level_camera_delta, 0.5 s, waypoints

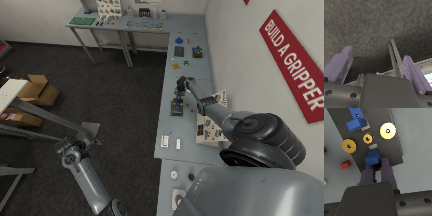R 157 879 548, -2 99 -13, -96 2 28, 15. L -440 735 74, 0 100 0, 64 0 77, 94. Base. Camera 1851, 0 89 45, 100 0 0

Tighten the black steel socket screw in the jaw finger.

R500501501500488502485 L499500501 B500500500
